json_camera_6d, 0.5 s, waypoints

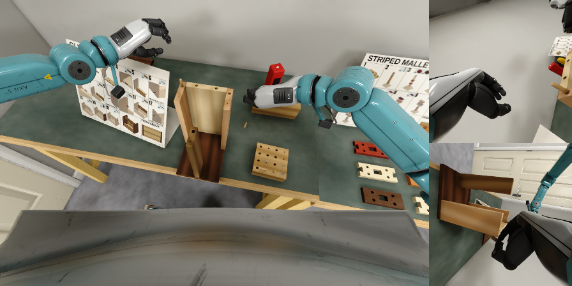R 113 -139 517, -21 -39 90, -96 23 -13, 0, tips 18 36 106, 19 54 108, 6 44 65. L -143 -271 514, 42 -26 87, -62 62 48, 21, tips 15 -29 124, 21 -65 126, 4 -65 126. Base. Head 0 62. Camera 1477, 0 -47 -88
{"right": {"position": [0.113, -0.139, 0.517], "rotation": [0.155, 0.892, 0.424, -0.965, 0.228, -0.129], "gripper": 0.000, "thumb": [0.018, 0.036, 0.106], "index": [0.019, 0.054, 0.108], "middle": [0.006, 0.044, 0.065]}, "left": {"position": [-0.143, -0.271, 0.514], "rotation": [0.668, 0.737, -0.101, -0.617, 0.625, 0.478], "gripper": 0.021, "thumb": [0.015, -0.029, 0.124], "index": [0.021, -0.065, 0.126], "middle": [0.004, -0.065, 0.126]}, "base": [0.000, 0.000, 0.000], "head": [0.000, 1.084]}

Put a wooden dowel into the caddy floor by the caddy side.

{"right": {"position": [0.083, -0.166, 0.501], "rotation": [0.073, 0.776, 0.626, -0.972, 0.195, -0.129], "gripper": 0.000, "thumb": [0.018, 0.038, 0.105], "index": [0.019, 0.051, 0.106], "middle": [0.006, 0.045, 0.065]}, "left": {"position": [-0.144, -0.271, 0.514], "rotation": [0.668, 0.737, -0.101, -0.617, 0.625, 0.478], "gripper": 0.021, "thumb": [0.015, -0.029, 0.124], "index": [0.021, -0.065, 0.126], "middle": [0.004, -0.065, 0.126]}, "base": [0.000, 0.000, 0.001], "head": [0.001, 1.083]}
